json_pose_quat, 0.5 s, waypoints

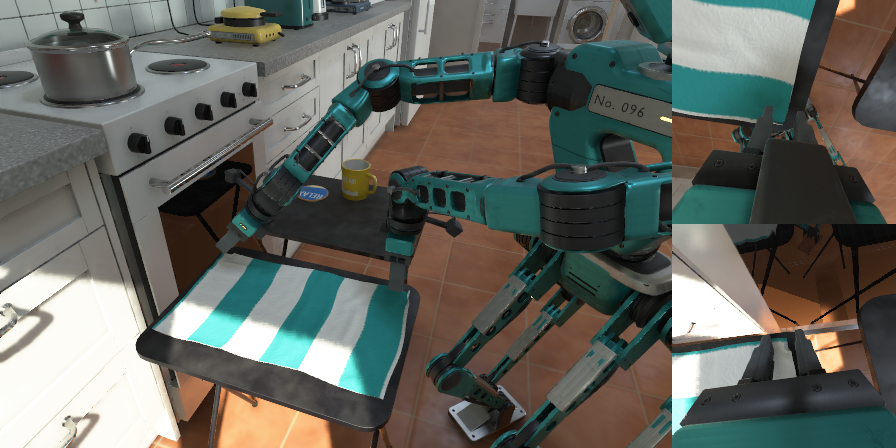R 632 -441 626, 48 -44 -75, -68 -74 0, 32. L 355 -180 618, 1 0 -100, -70 -71 0, 32. Camera 756 357 1160, -37 -76 -53, -90 43 1
{"right": {"position": [0.632, -0.441, 0.626], "rotation": [0.127, 0.873, -0.339, 0.327], "gripper": 0.032}, "left": {"position": [0.355, -0.180, 0.618], "rotation": [0.001, 0.926, -0.378, 0.003], "gripper": 0.032}}

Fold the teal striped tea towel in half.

{"right": {"position": [0.631, -0.442, 0.601]}, "left": {"position": [0.353, -0.178, 0.595], "rotation": [0.001, 0.926, -0.378, 0.002]}}
